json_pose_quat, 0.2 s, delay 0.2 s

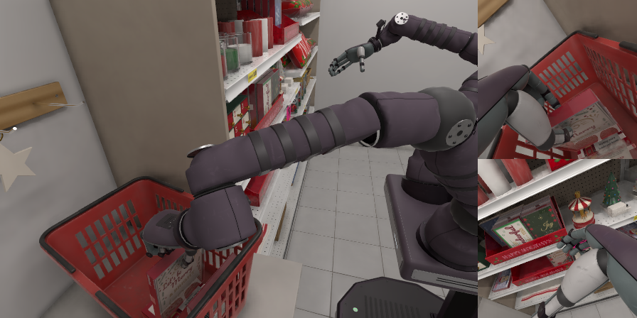R 370 -421 442, 30 76 -57, 90 -42 -9, 114, tips 15 -24 137, 21 109 141, 4 109 141, -13 110 136, -28 111 118. L 678 497 264, 27 -8 -96, -92 26 -28, 14, tips 14 -14 139, 15 -47 141, 7 -38 65, -9 -37 57, -23 -36 52. Camera 391 808 694, 33 -81 -49, -94 -33 -8
{"right": {"position": [0.370, -0.421, 0.442], "rotation": [0.281, -0.759, -0.459, -0.368], "gripper": 0.114, "thumb": [0.015, -0.024, 0.137], "index": [0.021, 0.109, 0.141], "middle": [0.004, 0.109, 0.141], "ring": [-0.013, 0.110, 0.136], "little": [-0.028, 0.111, 0.118]}, "left": {"position": [0.678, 0.497, 0.264], "rotation": [0.085, -0.598, 0.789, -0.113], "gripper": 0.014, "thumb": [0.014, -0.014, 0.139], "index": [0.015, -0.047, 0.141], "middle": [0.007, -0.038, 0.065], "ring": [-0.009, -0.037, 0.057], "little": [-0.023, -0.036, 0.052]}}

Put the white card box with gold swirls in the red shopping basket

{"right": {"rotation": [0.281, -0.758, -0.459, -0.368]}, "left": {"position": [0.677, 0.498, 0.252], "gripper": 0.000, "thumb": [0.017, -0.051, 0.130], "index": [0.024, -0.011, 0.116]}}
